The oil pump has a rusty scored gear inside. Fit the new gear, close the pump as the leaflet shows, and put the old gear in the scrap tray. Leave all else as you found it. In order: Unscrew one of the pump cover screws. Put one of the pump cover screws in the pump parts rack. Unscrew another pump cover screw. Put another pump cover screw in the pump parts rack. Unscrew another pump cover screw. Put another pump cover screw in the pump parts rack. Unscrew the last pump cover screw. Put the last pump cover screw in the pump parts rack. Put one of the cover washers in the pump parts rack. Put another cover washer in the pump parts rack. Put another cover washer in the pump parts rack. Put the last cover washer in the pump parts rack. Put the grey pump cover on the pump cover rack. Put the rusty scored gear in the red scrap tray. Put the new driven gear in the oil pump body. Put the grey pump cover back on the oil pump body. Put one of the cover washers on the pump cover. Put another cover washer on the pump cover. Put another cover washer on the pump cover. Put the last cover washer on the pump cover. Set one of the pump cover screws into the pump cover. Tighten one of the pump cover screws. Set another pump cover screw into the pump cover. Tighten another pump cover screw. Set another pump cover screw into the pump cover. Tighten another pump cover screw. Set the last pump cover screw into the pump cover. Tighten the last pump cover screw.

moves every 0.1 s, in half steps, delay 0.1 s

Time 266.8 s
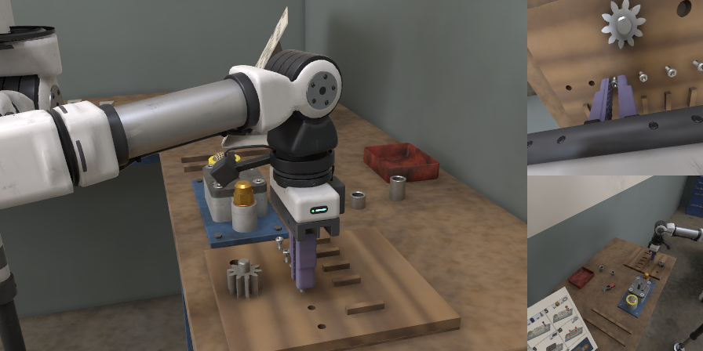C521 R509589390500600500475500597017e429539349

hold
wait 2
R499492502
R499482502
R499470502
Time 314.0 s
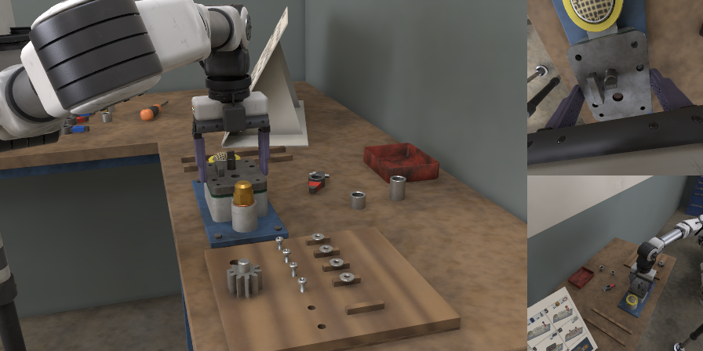C521 R484582457500600500597500525088e464518370

R500482500
R499478502
R499478502
R500482500
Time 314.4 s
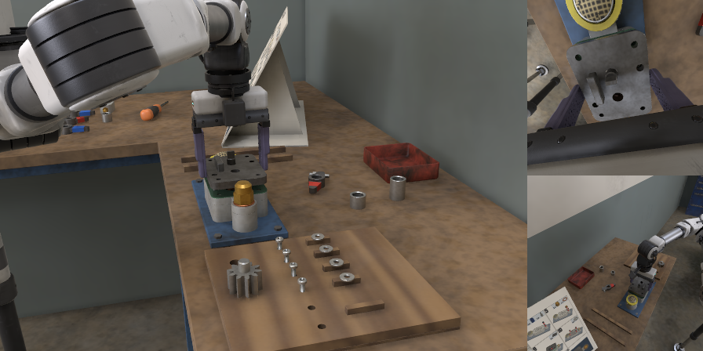C521 R484579457500600500597500525088e464517370

R500484500
R500484500
R500482500
R501484498
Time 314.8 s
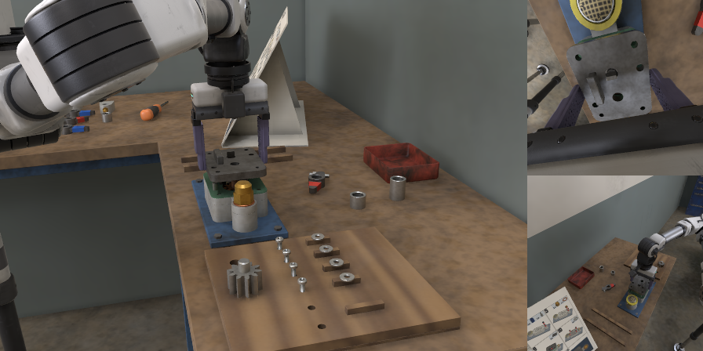C521 R484576457500600500597500525088e463516370

R501488498
hold
hold
R499490502
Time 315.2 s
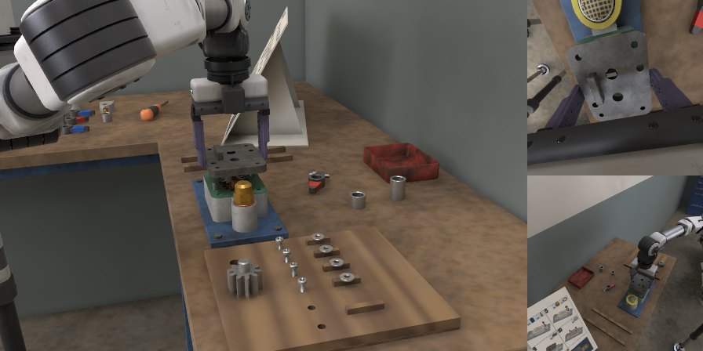C521 R484575457500600500597500525088e463516370

R499482502
R498472499
R498464501
R494460513
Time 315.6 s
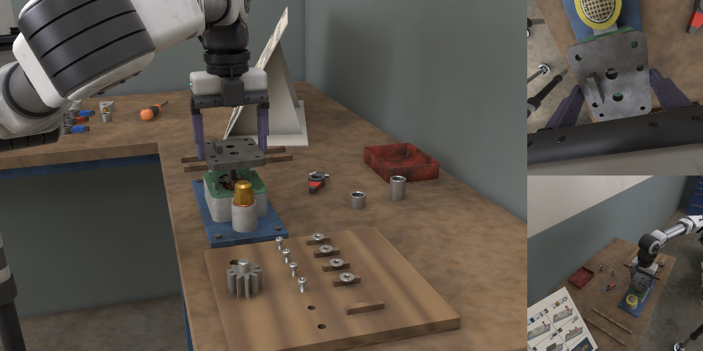C521 R484570457500600500597500525088e462514370

R492460529e527496522
R487472548e549508539
R482486564
R480496571e555490563
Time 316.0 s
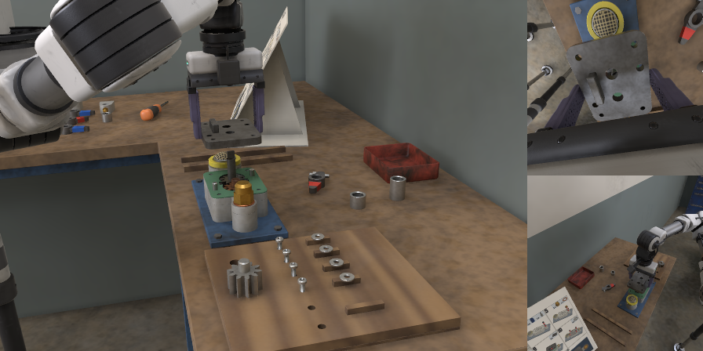C521 R482566465500600500597500525088e468514375

R481498576e566506570
R480498578e562506575
R478498579e551494579
R478496577e550506582
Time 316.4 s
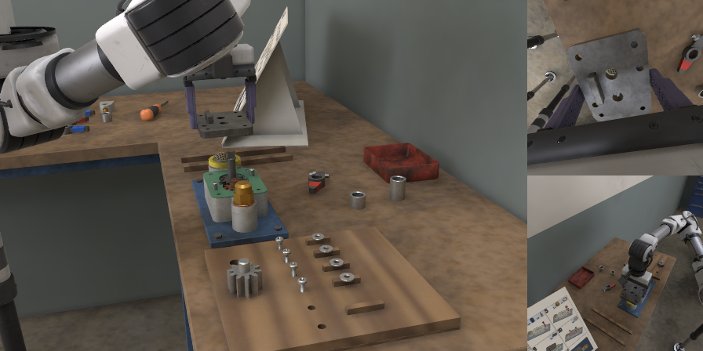C521 R478566483500600499597500525088e483513394

R481498576e548512582
R481500574
R480500573
R480504573e525500582
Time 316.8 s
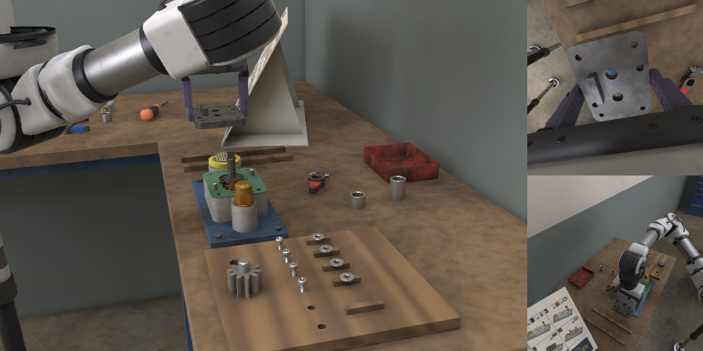C521 R474567497500600499597500525088e490514407

R478514573e531528583
R478528564e527534574
R484542551
R489552530
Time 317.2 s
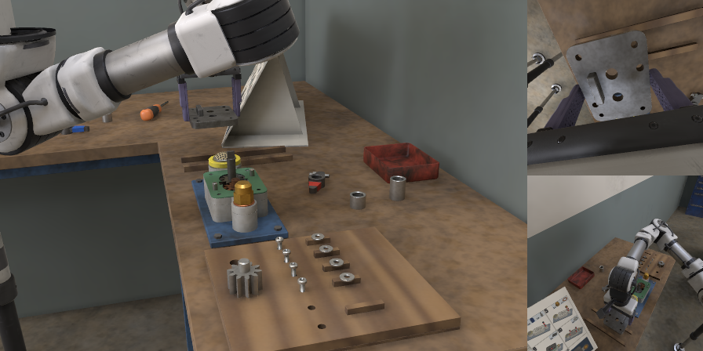C521 R470574513500600499597500525088e497519427

R496556515
R498552506
R498544501
R498532499
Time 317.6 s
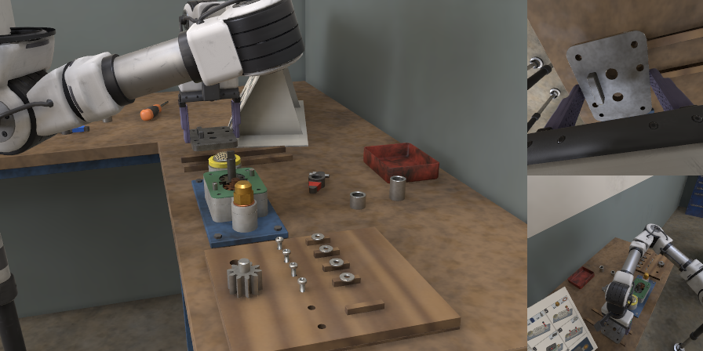C521 R469585515500600500597500525088e498523430

R498522499
R500514500
R500506500
hold
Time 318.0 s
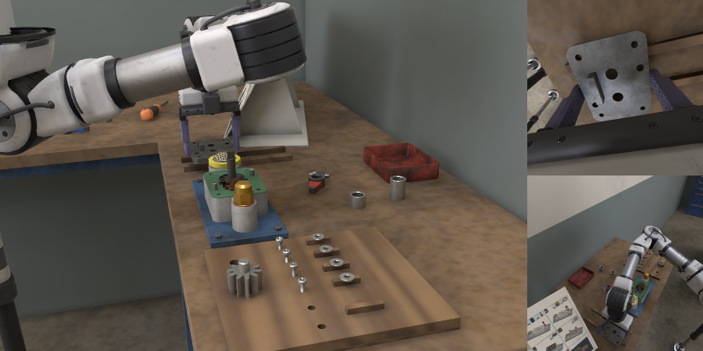C521 R469591515500600500597500525088e499526431

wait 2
R500496500
R498500499
R498502499
R501502498
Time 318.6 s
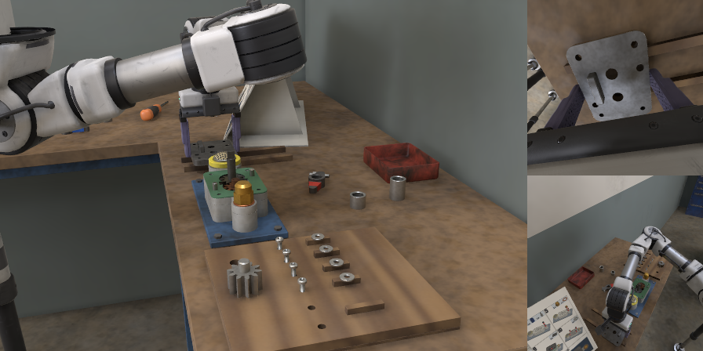C521 R469591515500600500597500525088e499526431

R501500498
R500500500
hold
hold
